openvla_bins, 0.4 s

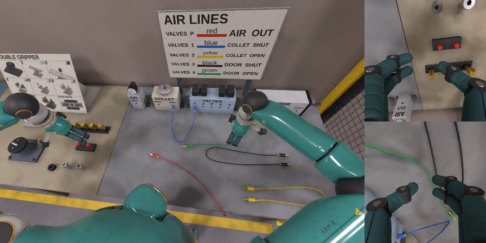R 209 62 706, 0 49 87, -43 79 -44, 21, tips 0 -20 145, 12 19 146, -12 19 146. L -408 64 677, 11 45 88, -95 -20 22, 40, tips 0 29 145, 12 -28 147, -12 -28 146. Base. Camera 732, -8 -53 -85

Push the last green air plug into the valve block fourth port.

86 136 134 123 105 86 43 128 128 128 128 128 128 128 128 128 128 128 128 128 128 128 80 128 128 128 128 128 128 128 128 128 128 128 128
